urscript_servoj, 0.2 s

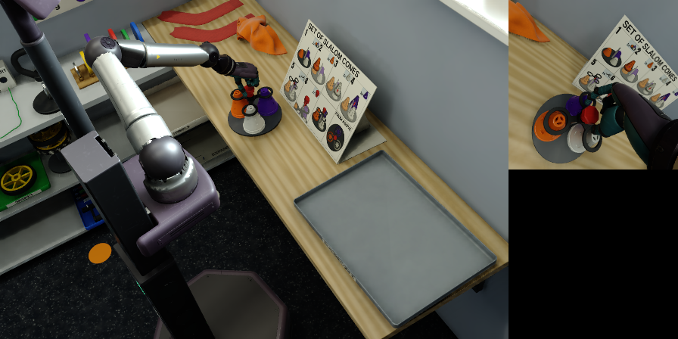R joints -82 67 -59 96 50 23 25, 516 305 143, 0 0 -100, 98 -22 0, 17, tips -4 25 124, 33 69 125, 6 45 69, -10 41 62, -22 40 57. Torso joints 783. Base. Camera -191 -992 1434, 29 58 -76, 79 -60 -16
servoj([-1.4360, 1.1740, -1.0220, 1.6838, 0.8667, 0.4040, 0.4393])
rq_move(209)
set_thumb([-0.004, 0.025, 0.124])
set_index([0.033, 0.069, 0.125])
set_middle([0.006, 0.045, 0.069])
set_ring([-0.010, 0.041, 0.062])
set_little([-0.022, 0.040, 0.057])
set_torso([0.783])
set_base([0.000, 0.000, 0.0000])

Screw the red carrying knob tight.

rq_move(224)
set_thumb([-0.004, 0.030, 0.124])
set_index([0.034, 0.064, 0.125])
set_ring([-0.010, 0.041, 0.061])
set_little([-0.021, 0.040, 0.056])
set_base([0.000, 0.000, -0.0001])
